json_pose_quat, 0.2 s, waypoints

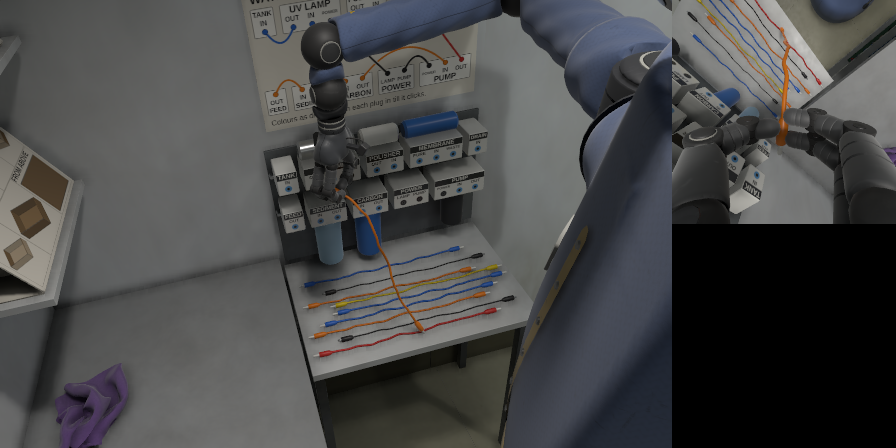R 658 -483 1148, 3 -4 -100, 13 99 -3, 4, tips 0 -16 158, 15 8 160, -15 12 160. Base. Camera 155 474 1883, 38 -70 -61, -91 -41 -9
{"arm": {"position": [0.658, -0.483, 1.148], "rotation": [0.018, 0.065, 0.998, -0.017], "gripper": 0.004, "thumb": [0.000, -0.016, 0.158], "index": [0.015, 0.008, 0.160], "middle": [-0.015, 0.012, 0.160]}, "base": [0.000, 0.000, 0.000]}

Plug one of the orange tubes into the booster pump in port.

{"arm": {"position": [0.632, -0.525, 1.148], "rotation": [0.020, 0.164, 0.986, -0.018], "gripper": 0.000, "thumb": [0.000, -0.012, 0.156], "index": [0.015, 0.003, 0.158], "middle": [-0.015, 0.008, 0.159]}}
